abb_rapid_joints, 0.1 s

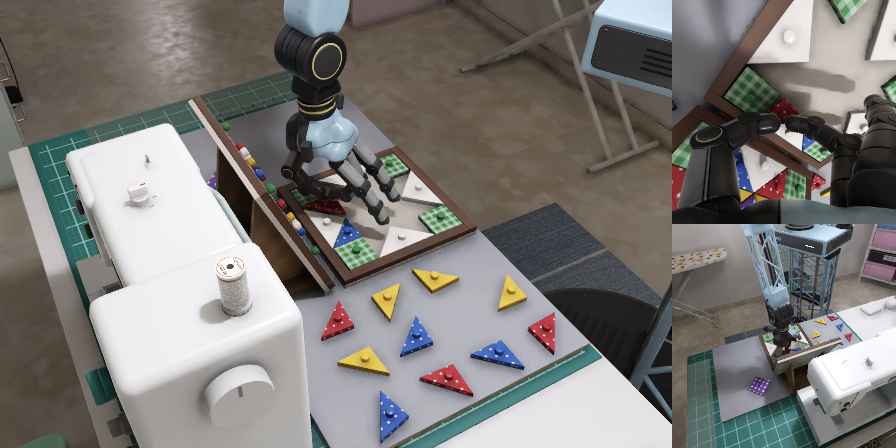R joints -16 63 16 111 -49 17 -120, 527 275 62, -8 -1 -100, -97 -21 8, 5, tips 0 -17 158, 30 108 169, 0 12 161, -30 108 169. Torso joints 672. Camera 7 1019 863, 41 -60 -69, -84 -55 -2
MoveAbsJ [-16.3,62.8,15.5,111.2,-48.6,17.0,-120.5], vmax, fine, tool0;
g_MoveTo 5.1;
Set_thumb [0.0,-16.7,158.2];
Set_index [30.3,108.4,168.8];
Set_middle [0.0,11.7,160.5];
Set_ring [-30.3,108.2,168.8];
Set_torso [672.2];

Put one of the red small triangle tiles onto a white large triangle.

MoveAbsJ [-16.0,63.0,15.8,111.1,-49.4,17.3,-121.9], vmax, fine, tool0;
g_MoveTo 0.0;
Set_thumb [0.0,-14.4,157.1];
Set_index [30.3,108.9,168.6];
Set_middle [0.0,8.7,157.9];
Set_ring [-30.3,107.8,169.0];
